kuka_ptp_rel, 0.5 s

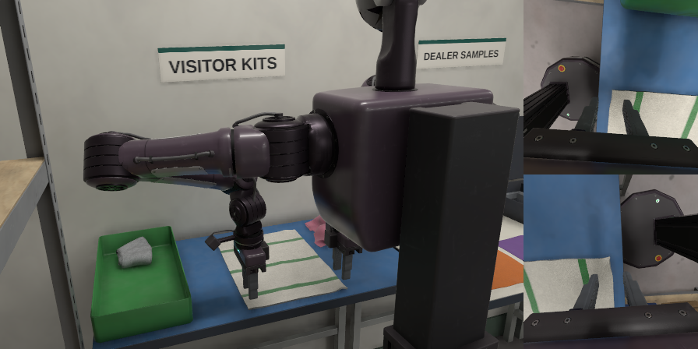R joints 99 2 -120 129 -62 -12 126, 230 -14 64, 2 0 -100, -100 7 -2, 37. L joints 86 70 -117 143 -71 -26 64, 247 231 65, 2 0 -100, 100 -7 3, 37. Torso joints 748. Base. Camera -578 525 628, 88 -36 -30, -38 -92 -3

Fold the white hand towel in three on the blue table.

R: PTP_REL {A1 -5.01, A2 -0.12, A3 -7.35, A4 -6.06, A5 5.34, A6 -4.92, A7 -6.94}
R: GRIP(30.9)
L: PTP_REL {A1 -7.07, A2 -5.88, A3 -2.03, A4 -8.58, A5 8.34, A6 -4.80, A7 -4.99}
L: GRIP(27.9)
SET_torso({t1 1.6})
